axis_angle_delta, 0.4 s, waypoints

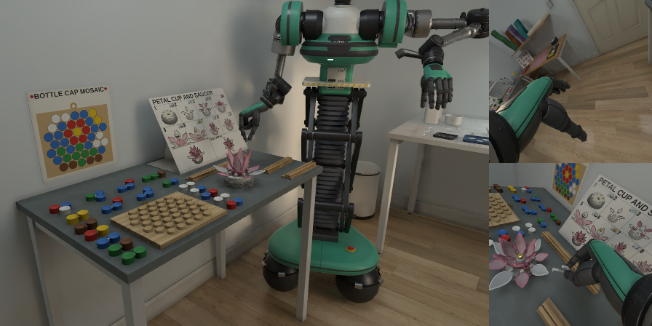R 424 -305 135, 29 -2 -96, 5 -100 3, 0, tips 15 39 124, 16 55 125, 6 44 68, -10 41 60, -21 40 55. L 415 292 277, 14 1 -99, -99 -4 -14, 96, tips 15 12 123, 21 -106 124, 4 -106 125, -13 -107 122, -28 -104 102. Base. Camera 1694 -22 476, -92 -21 -32, -23 97 1

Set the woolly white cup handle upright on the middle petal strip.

right position: 3.2 4.5 -0.4; rotation: -0.03 0.06 -1.00 26.5; thumb: 0.0 0.5 -0.1; index: 0.1 -0.5 -0.2; middle: 0.0 0.0 0.1; ring: 0.0 0.0 0.0; little: 0.1 0.0 0.1
left position: 0.0 0.0 -0.1; rotation: -0.63 0.77 -0.09 0.1
base: 0.0 0.0 0.0
